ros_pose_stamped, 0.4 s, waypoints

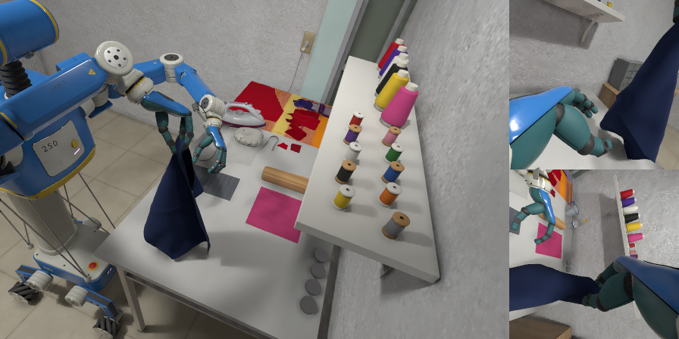R 584 -61 461, 36 -37 -86, 78 62 6, 0, tips 16 36 126, 20 50 125, 4 47 126. L 577 115 254, -23 -76 -60, -96 27 3, 56, tips 15 -13 125, 21 -83 126, 4 -84 125. Base. Camera 844 -543 917, -10 73 -68, 94 29 16
right_pose: {position: {x: 0.5840, y: -0.0609, z: 0.4615}, orientation: {x: 0.428, y: 0.863, z: -0.090, w: 0.253}}
right_gripper: {position: 0.0000}
right_thumb: {thumb_x: 0.0157, thumb_y: 0.0359, thumb_z: 0.1256}
right_index: {index_x: 0.0195, index_y: 0.0499, index_z: 0.1254}
right_middle: {middle_x: 0.0042, middle_y: 0.0471, middle_z: 0.1257}
left_pose: {position: {x: 0.5767, y: 0.1152, z: 0.2543}, orientation: {x: 0.545, y: -0.710, z: 0.259, w: 0.362}}
left_gripper: {position: 0.0556}
left_thumb: {thumb_x: 0.0151, thumb_y: -0.0128, thumb_z: 0.1246}
left_index: {index_x: 0.0212, index_y: -0.0825, index_z: 0.1255}
left_middle: {middle_x: 0.0043, middle_y: -0.0842, middle_z: 0.1253}
base: {forward: 0.0000, left: 0.0000, turn_left: 0.000}

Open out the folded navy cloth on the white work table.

right_pose: {position: {x: 0.5879, y: -0.0621, z: 0.4688}, orientation: {x: 0.309, y: 0.916, z: -0.050, w: 0.252}}
right_thumb: {thumb_x: 0.0164, thumb_y: 0.0574, thumb_z: 0.1177}
right_index: {index_x: 0.0194, index_y: 0.0374, index_z: 0.1207}
right_middle: {middle_x: 0.0050, middle_y: 0.0407, middle_z: 0.1229}
left_pose: {position: {x: 0.5805, y: 0.1162, z: 0.2691}, orientation: {x: 0.520, y: -0.726, z: 0.244, w: 0.379}}
left_gripper: {position: 0.0616}
left_thumb: {thumb_x: 0.0152, thumb_y: -0.0086, thumb_z: 0.1245}
left_index: {index_x: 0.0212, index_y: -0.0852, index_z: 0.1255}
left_middle: {middle_x: 0.0048, middle_y: -0.0853, middle_z: 0.1253}
base: {forward: 0.0001, left: 0.0002, turn_left: 0.000}
